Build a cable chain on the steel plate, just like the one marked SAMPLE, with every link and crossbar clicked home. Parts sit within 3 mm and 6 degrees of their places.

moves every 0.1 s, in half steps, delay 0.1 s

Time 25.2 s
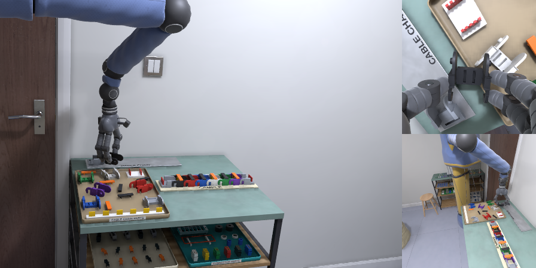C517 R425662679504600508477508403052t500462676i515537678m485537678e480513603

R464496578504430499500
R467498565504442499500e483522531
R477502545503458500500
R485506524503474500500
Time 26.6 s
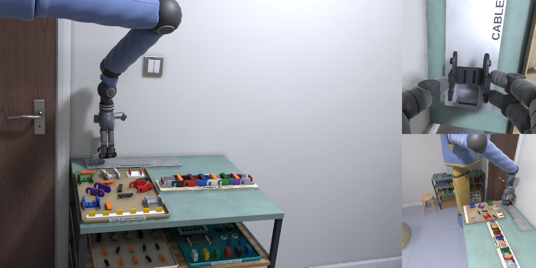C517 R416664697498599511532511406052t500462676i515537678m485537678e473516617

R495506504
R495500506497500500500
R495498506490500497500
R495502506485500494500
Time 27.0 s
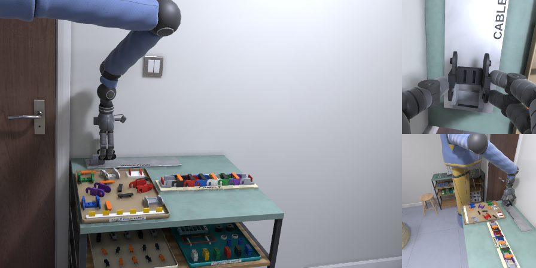C517 R416666697498599510532510406052t500462676i515537678m485537678e472517618

R494508505485500494500
R495510504489500496500
R497514500
R500516497
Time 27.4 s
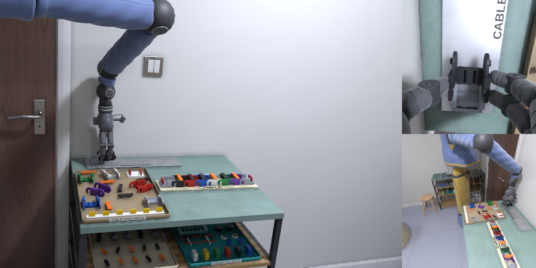C517 R416668698501600501532500405052t500462676i515537678m485537678e467518627

R500516497
R499514498
R497514500
R497510500
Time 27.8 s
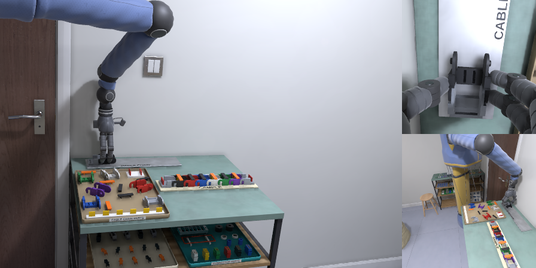C517 R416672698501600500532500405052t500462676i515537678m485537678e466520627

R497506500
hold
hold
Rt500506499i500495499m500495499
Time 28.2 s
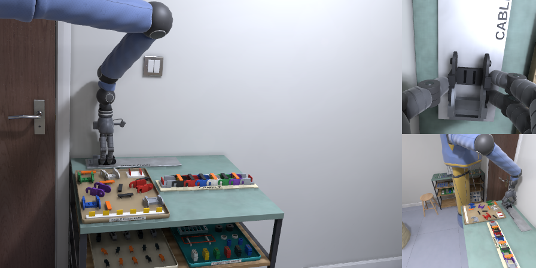C517 R416673698501600500532500405052t500463676i515537678m485537678e466521628

Rt500500501i500499500m500499500
Rt500498500i500501500m500501500
Rt500498500i500503500m500503500
Rt500497499i500504500m500504500
Rt500492500i500508500m500508500
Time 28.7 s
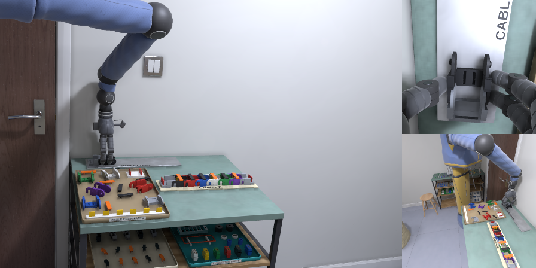C517 R416674698501600500532500405056t500460677i515539678m485539678e465522628

Rt500492500i500507500m500507500
hold
hold
hold
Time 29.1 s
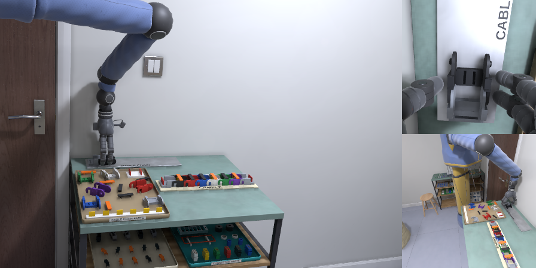C517 R416673698501600500532500405072t500452676i515546678m485546678e465522628

R497494500i500501500m500501500
R496486498
R496476498
R496468498
R502462493500498500500
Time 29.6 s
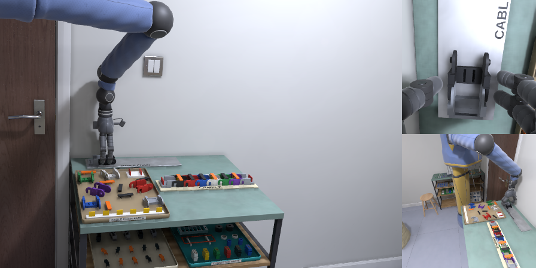C517 R416671698501600500532500405073t500452676i515547678m485547678e466520627

R514460482499496498500e515470481
R530468460499492498500e525472466
R548482438498488501500e539484440
R562494417498484501500e557510404
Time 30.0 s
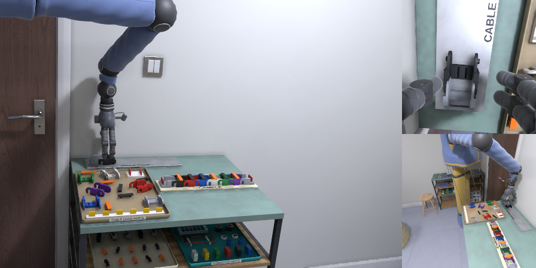C517 R419664694502600501535500406073t500452676i515547678m485547678e469514623

R569498409500482500500e561514388
R572500403500482500500
R575496400498480501500
R581496392498478501500
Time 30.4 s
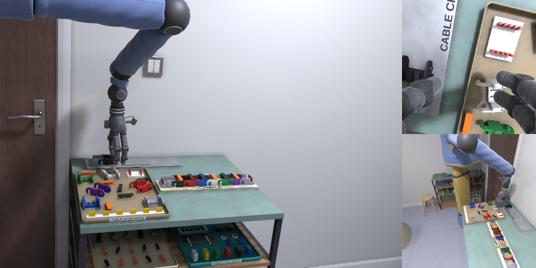C517 R434664676501600501547500412073t500452676i515547678m485547678e481515601

R585498387498478501500e541486373
R588500388498480501500
R578500401498482501500e528514368
R565498417500484500500e519542370
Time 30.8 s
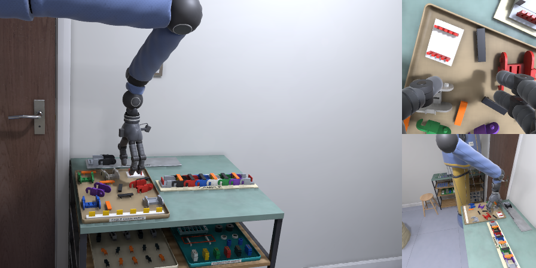C517 R451664653500600500560500420073t500452676i515547678m485547678e489511575

R546500442500488500500e510536407
R528502464499492498500
R510500487
hold
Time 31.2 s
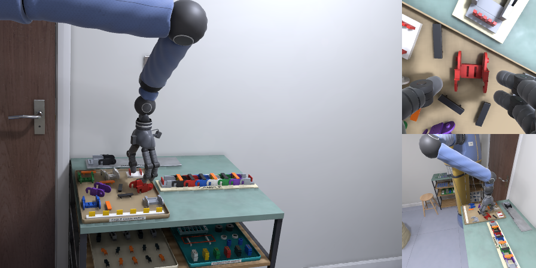C517 R462664639500600501567501426073t500452676i515547678m485547678e492517555

hold
hold
R493504498
R489514496
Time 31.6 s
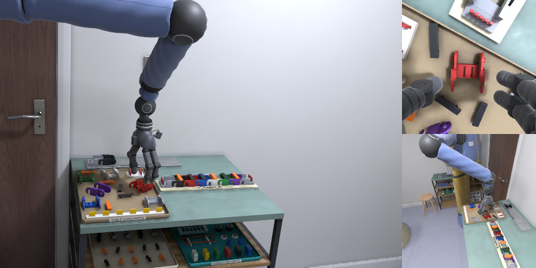C517 R463665639500600500568500426073t500452676i515547678m485547678e492517555

R490528497
R494536499
R497530500
R497518500
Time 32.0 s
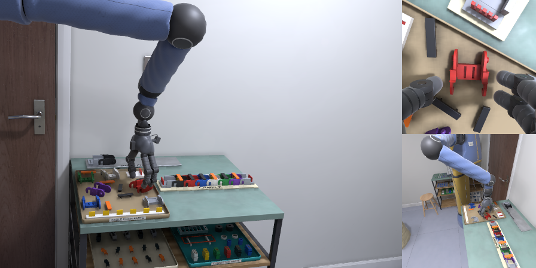C517 R462670639500600500567500426073t500452676i515547678m485547678e492520557

hold
R498500497
hold
hold
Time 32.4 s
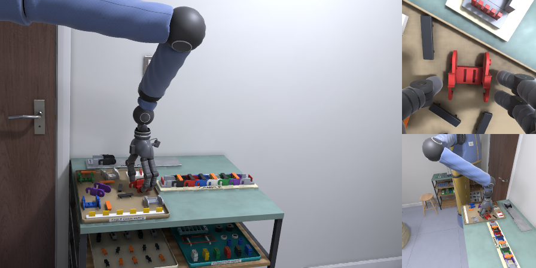C517 R462673639500600500567500426073t500452676i515547678m485547678e492521557

Rt500504500i500496500m500496500
Rt500505500i500495500m500495500
Rt500505500i500495500m500495500
Rt500505500i500495500m500495500
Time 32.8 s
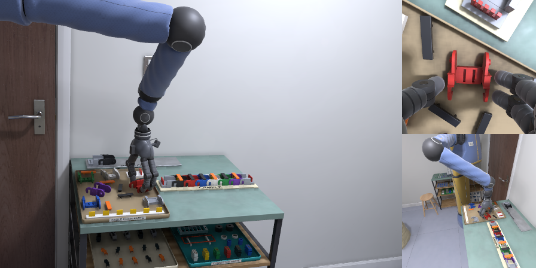C517 R462673639500600500567500426066t500455676i515544678m485544678e492521557

Rt500505500i500495500m500495500
Rt500505500i500495500m500495500
Rt500505500i500495500m500495500
Rt500501500i500495500m500495500
Rt500502500i500498500m500499500
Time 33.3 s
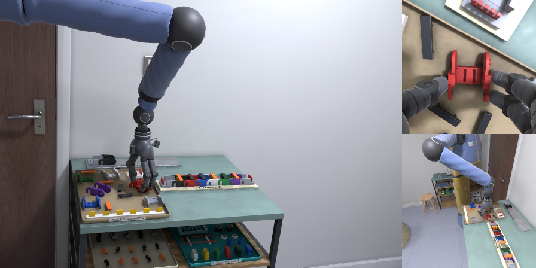C517 R462673639500600500567500426054t500461677i515537678m485537678e492521557

Rt500507498i500496499m500496499
Rt500513497i500493498m500493498
Rt500513497i500492498m500492498
R497496500i500491498m500491498
R497490500
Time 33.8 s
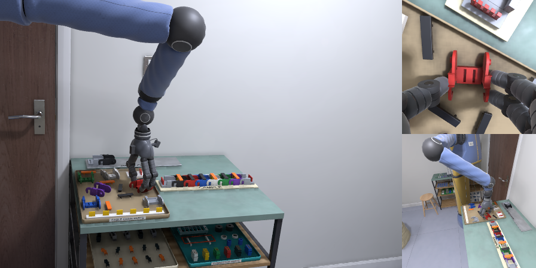C517 R462673639500600500567500426052t500462676i515537678m485537678e492521557

R496482501
R496472501
R496464501
R492452506501502502500
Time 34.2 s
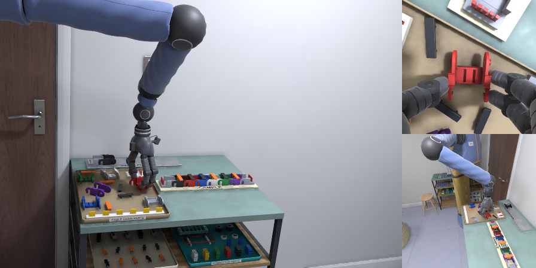C517 R462669639500600500567500426052t500462676i515537678m485537678e492520556

R485446517501504502500e499478506
R473462541501508502500e497486535
R460482566501512502500e493500566
R445494592502518503500e488512587
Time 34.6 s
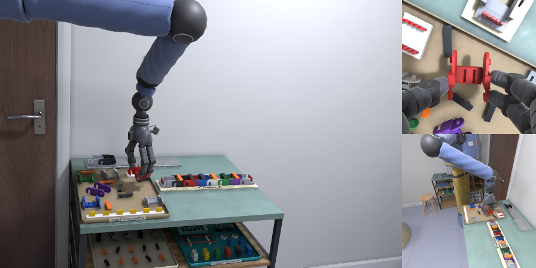C517 R458661645499600501564502423052t500462676i515537678m485537678e492516557

R435494613504522502500
R429494622507524502500
R426494624507524502500
R428496623507524502500e465522610
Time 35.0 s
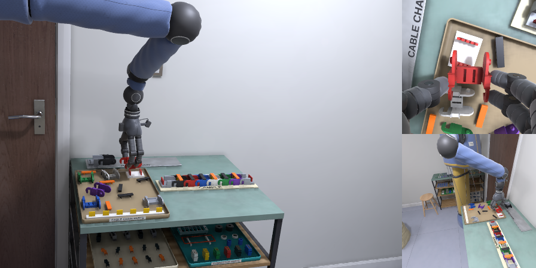C517 R445661668497600504551505414052t500462676i515537678m485537678e489519578

R431496623508522501500e461518608
R438498610508520501500
R448500590506518501500
R462500562504512499500
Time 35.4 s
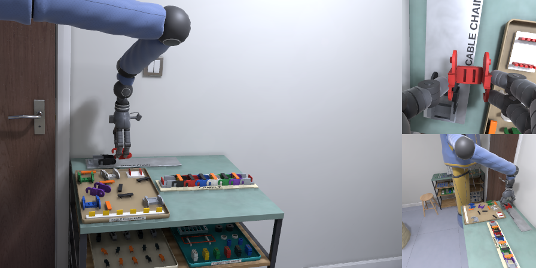C517 R432661693497600509537509407052t500462676i515537678m485537678e481523600

R476502538504508499500
R489502516
hold
hold
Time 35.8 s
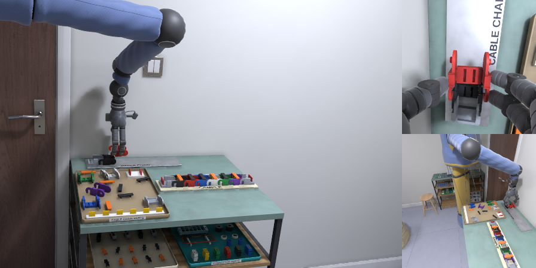C517 R428662701498599511532511406052t500462676i515537678m485537678e477525608

R496498498
hold
hold
hold
hold
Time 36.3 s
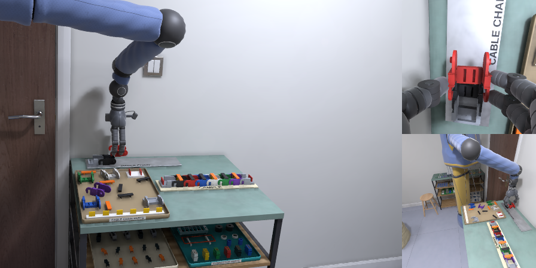C517 R427662701498599511532511406052t500462676i515537678m485537678e477526608

hold
R498506497
R496516498499500498500
R496520498
R497514500
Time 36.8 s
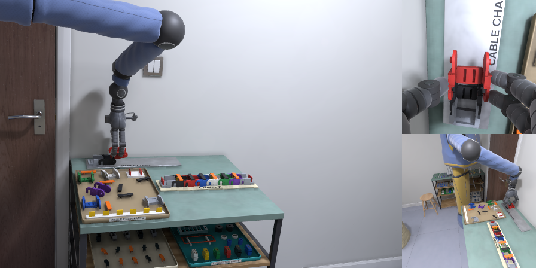C517 R427665700498599511532511406052t500462676i515537678m485537678e477527608

R497506500
R495502504
R495502506492502496500
R495504506485502494500
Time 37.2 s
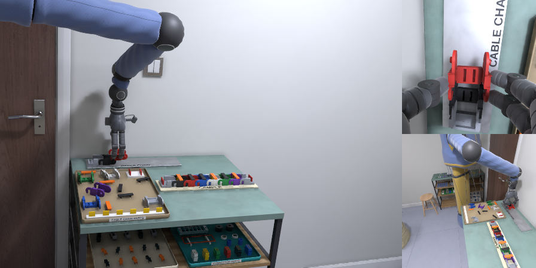C517 R427666701499599510532510406052t500462676i515537678m485537678e476528609

R494508505484500495500
R496516501488500497500
R497522500493500498500
R499518498
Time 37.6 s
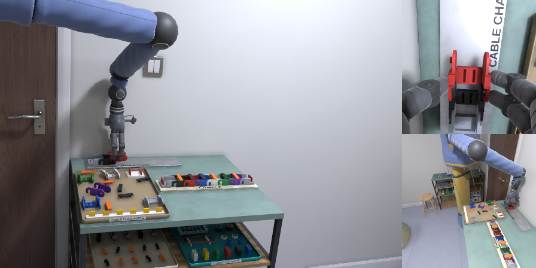C517 R427669702501600500531500405052t500462676i515537678m485537678e471529618

R498514497
R498514497
R499514498
R499510498
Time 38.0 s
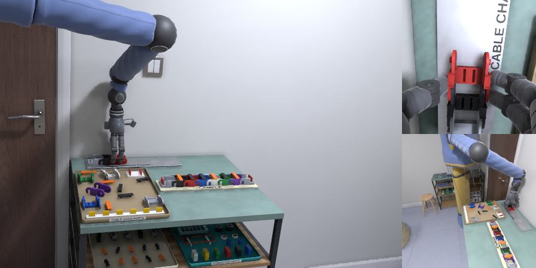C517 R427673702502600500532500405052t500462676i515537677m485537677e470531619

R499508498
R499508498
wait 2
Rt500506499i500496500m500496500
Rt500499500i500499500m500499500
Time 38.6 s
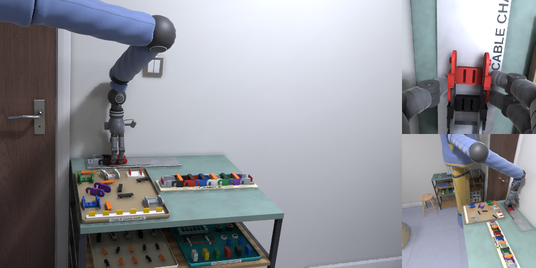C517 R427673702502600500532500405052t500462676i515537677m485536677e469532620

Rt500498500i500501500m500501500
Rt500498500i500503500m500503500
Rt500497500i500504500m500504500
R496496498t500493500i500508500m500508500
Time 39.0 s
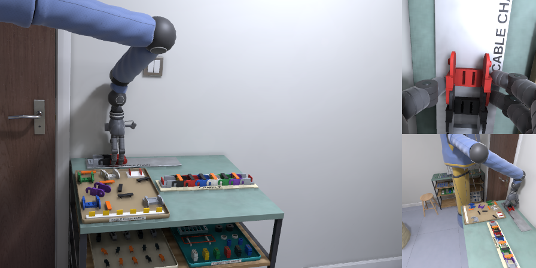C517 R427674702502600500532499405057t500459676i515539678m485538677e469532620

Rt500492500i500508500m500508500
Rt500495500
hold
Rm500501501
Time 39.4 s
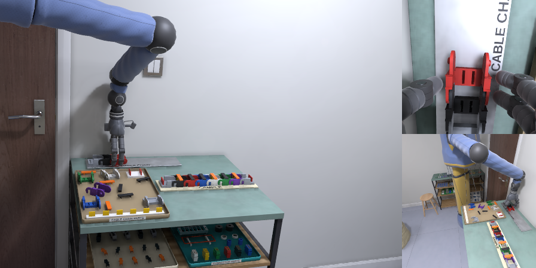C517 R427674702502600500532500405072t500452676i515547677m485547677e469532620

R497494500m500501501
R499486498
R499478498i500501501
R497472500
R498466494500502500500e506478495
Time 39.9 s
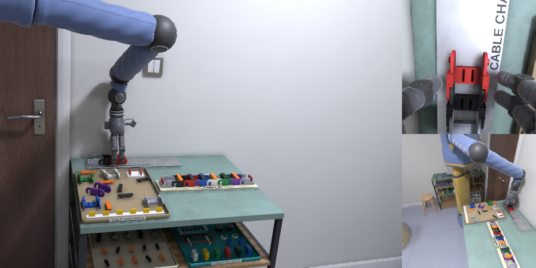C517 R427672701502600500532500405073t500452676i515548678m485548678e470531619

R498456484500506500500
R498460464500514500500
R495474441500524500500
R498490411498536501500
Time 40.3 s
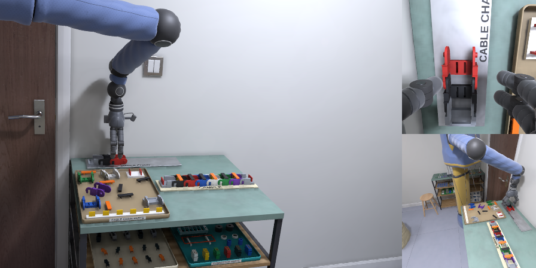C517 R427664697502600501525500403074t500452676i515548678m485547678e473526615

R494494386498546501500
R494496371498552501500
R495498365498554501500e540512397
R497500364498554501500e537508391
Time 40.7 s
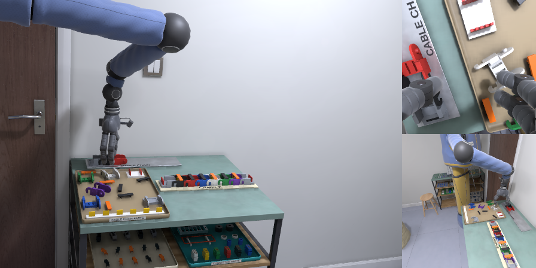C517 R427663672501600500491500400074t500452676i515548678m485547678e481528598

R496500367498556501500e533506389
R496500370498556501500e528508388
R497502371498556501500e524508383
R496500370498554501500e519506380
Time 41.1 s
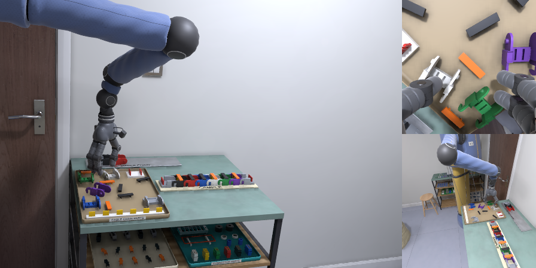C517 R426664645501600500452500412074t500452676i515548678m485547678e488529575

R498496366500554500500e514500371
R498496366500556500500
R496496367498556501500
R496496380498550501500
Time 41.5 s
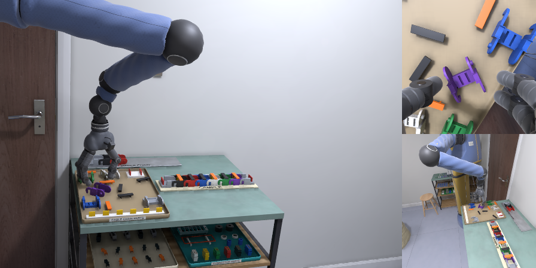C517 R426663617500600501421501438074t500452676i515548678m485547678e491530549

R497498397500542500500
R497500424500532500500
R497500450498522501500e494490442
R498498474498512501500e497488467
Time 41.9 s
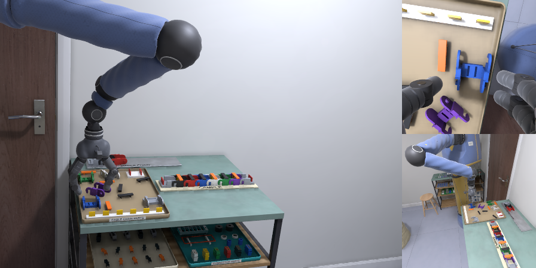C517 R426664597500600501407500463074t500452676i515548678m485547678e490529525

R497498490
hold
R497498500
hold
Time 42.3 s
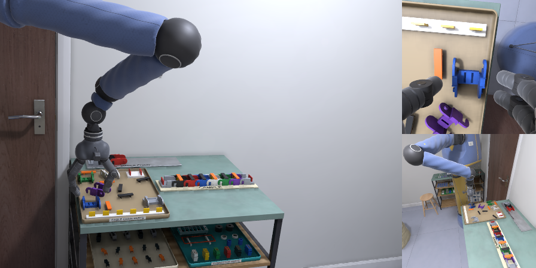C517 R426664595500600500406500466074t500452676i515548678m485547678e489528522

hold
R494506499t500503501i500496500m500497500
R492516499t500506500i500496499m500496499
R492528499t500502500i500497500m500497500
R494534499t500507499i500494499m500494499
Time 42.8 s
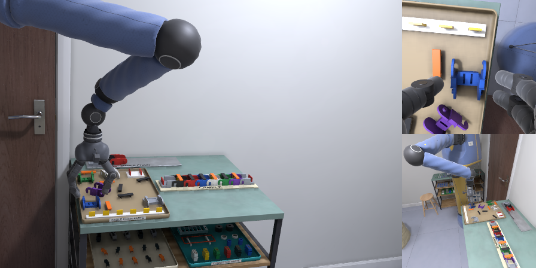C517 R426666595500600500406500466068t500454677i515545678m485545678e489529523

R496530498t500499500i500499500m500500501
R497520500i500501500m500501500
R497510500
hold
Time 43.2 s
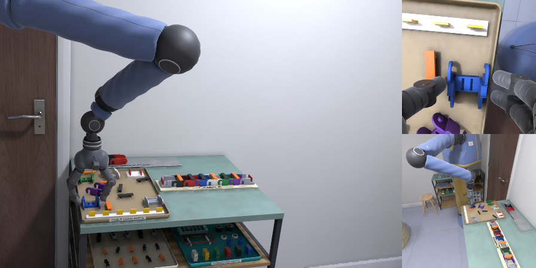C517 R425672595500600500406500466064t500456676i515543678m485543678e489532525

hold
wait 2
Rt500504500i500496500m500496500
Rt500505500i500495500m500495500
Rt500505500i500495500m500495500
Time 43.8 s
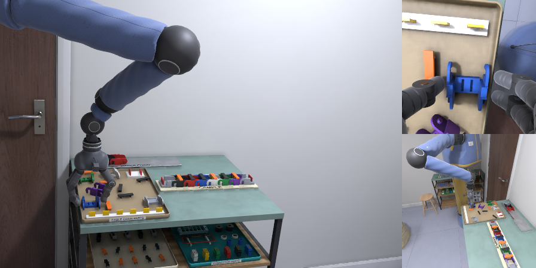C517 R425673595500600500406500466065t500456676i515543678m485543678e489533525

Rt500505500i500495500m500495500
Rt500505500i500495500m500495500
Rt500499500i500500501m500495500
Rt500502500i500498500m500499500
